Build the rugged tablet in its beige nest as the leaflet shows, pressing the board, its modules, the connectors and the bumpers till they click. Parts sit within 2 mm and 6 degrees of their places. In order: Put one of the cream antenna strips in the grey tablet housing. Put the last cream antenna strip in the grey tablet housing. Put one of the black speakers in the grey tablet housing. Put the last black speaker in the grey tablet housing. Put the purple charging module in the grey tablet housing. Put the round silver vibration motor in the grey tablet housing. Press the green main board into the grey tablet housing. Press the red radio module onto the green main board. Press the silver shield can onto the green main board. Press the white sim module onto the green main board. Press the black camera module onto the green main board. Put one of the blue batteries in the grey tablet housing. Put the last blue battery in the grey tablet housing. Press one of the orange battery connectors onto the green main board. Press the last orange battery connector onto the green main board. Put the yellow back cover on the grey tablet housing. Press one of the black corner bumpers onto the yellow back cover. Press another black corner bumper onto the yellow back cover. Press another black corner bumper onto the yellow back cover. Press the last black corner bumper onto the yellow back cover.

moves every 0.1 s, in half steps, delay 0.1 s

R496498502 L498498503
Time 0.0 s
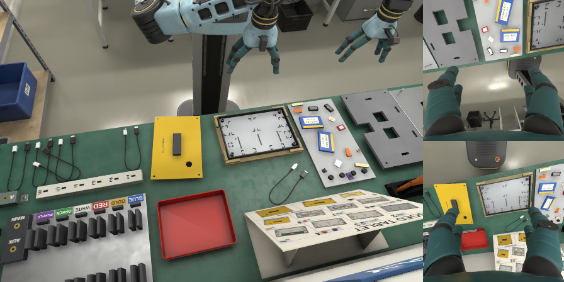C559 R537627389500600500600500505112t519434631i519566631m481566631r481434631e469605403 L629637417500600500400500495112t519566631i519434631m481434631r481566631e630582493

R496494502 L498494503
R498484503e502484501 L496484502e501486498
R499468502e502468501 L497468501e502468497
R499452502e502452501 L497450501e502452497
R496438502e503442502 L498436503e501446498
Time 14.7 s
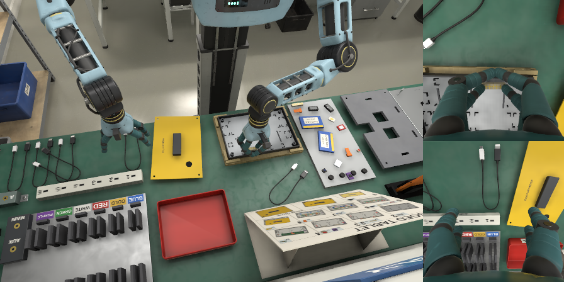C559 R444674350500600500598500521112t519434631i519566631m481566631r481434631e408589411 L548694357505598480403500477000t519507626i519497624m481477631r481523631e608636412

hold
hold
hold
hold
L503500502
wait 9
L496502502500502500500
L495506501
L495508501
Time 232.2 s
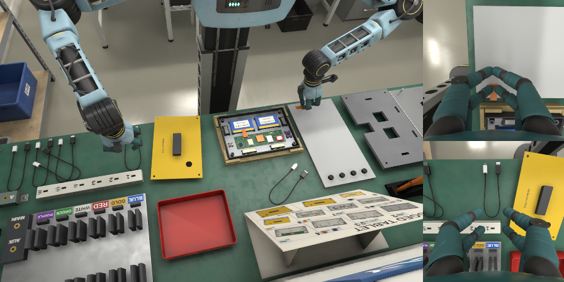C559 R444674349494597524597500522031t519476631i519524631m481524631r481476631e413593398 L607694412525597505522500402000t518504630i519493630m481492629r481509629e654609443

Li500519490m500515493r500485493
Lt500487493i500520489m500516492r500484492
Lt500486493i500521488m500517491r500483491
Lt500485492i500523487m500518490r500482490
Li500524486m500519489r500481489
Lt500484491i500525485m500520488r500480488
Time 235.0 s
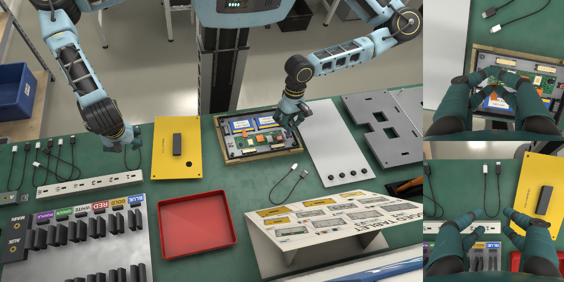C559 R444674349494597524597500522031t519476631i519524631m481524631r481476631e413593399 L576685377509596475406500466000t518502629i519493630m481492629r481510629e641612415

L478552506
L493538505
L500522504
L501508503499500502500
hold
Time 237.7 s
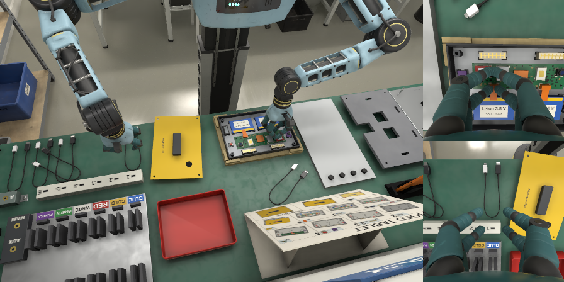C559 R444674348494597524597500522031t519476631i519524631m481524631r481476631e413593399 L570697378505597476402499478000t518504629i519494630m481492629r481510629e636617413

Li500488502m500487502r500512502
Lm500493502r500508502
Lr500502501
R505498503 L502498501r500499500
R517498510497502501500 L502486501m500501500
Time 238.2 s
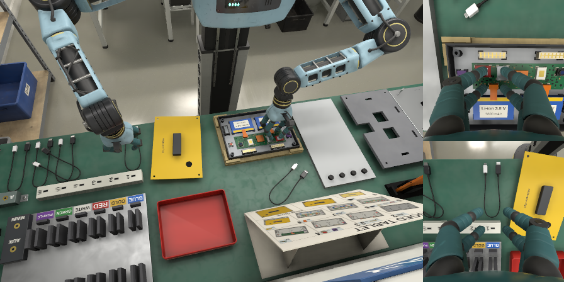C559 R444674349494597524598500522031t519476631i519524631m481524631r481476631e413593399 L570697378505597476402499478020t518519631i519482631m481481631r481520631e636617413

R534498517494504499500t500499500i500501500m500501500r500499500 L502470501
R554498527489506498500 L505448503
R570498534486508496500t500498500i500503500m500503500r500497500 L516434505
R589498543484510495500t500498500 L548436509
R601498550481512496500t500497500i500503500m500503500r500496500 L581446515
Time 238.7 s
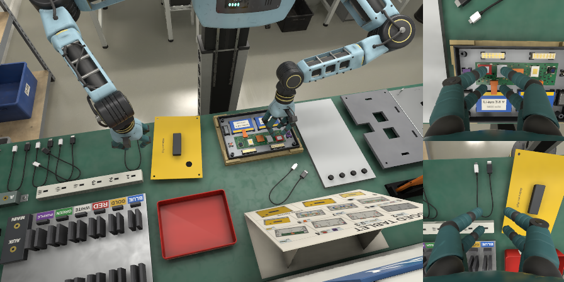C559 R451674352495598519598501519034t519475631i519525631m481525631r481475631e412593400 L570690378505597476402499478021t518519631i519482631m481481631r481519631e638614413

R610500553480512495500 L609462520
R614504555480514495500i500502500 L623474523
R604524552481512496500 L629480522
R589548543483510497500 L630480523
R559570530488506497500 L630478523
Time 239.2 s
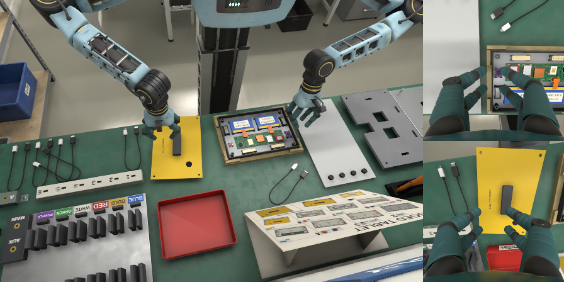C559 R473675362498600505599501510040t519472631i519528631m481528631r481472631e414595398 L592682382504597475402499478021t518519631i519482631m481481631r481519631e652603431

R534578517 L629476522
R514572508e520526477 L628476524
R504558505e515516483 L628476524
R499534502 L629478525
R499516502 L629480522
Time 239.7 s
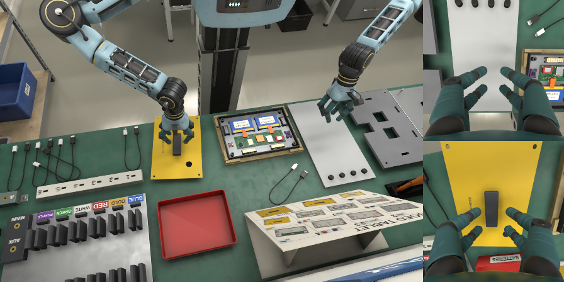C559 R481690365499600500600501508040t519472631i519528631m481528631r481472631e418601392 L619677386504597476402499478021t518519631i519482631m481481631r481519631e658593456

L621484522
L611488521
L592492517
L574494513e494496526
L546498508e495500516
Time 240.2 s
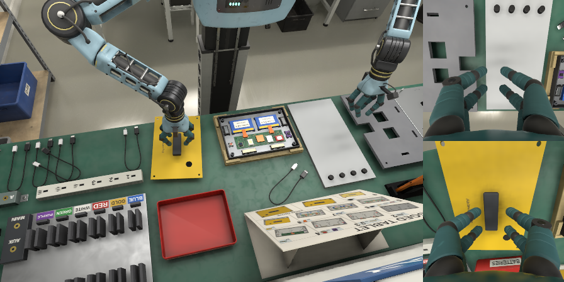C559 R482692365500600500600500508040t519472631i519528631m481528631r481472631e419602392 L644674390504597476402499478021t518519631i519482631m481481631r481519631e656587471

Le498502508
hold
hold
hold
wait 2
L496498502
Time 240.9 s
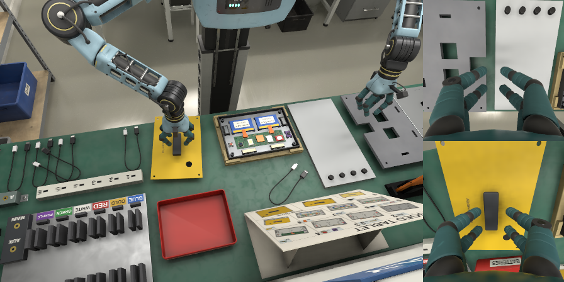C559 R482692365500600500600500508040t519472631i519528631m481528631r481472631e419602392 L650674391505597476402499478021t518519631i519482631m481481631r481519631e656587473

hold
hold
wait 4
R495516501
R490530501
R492536502
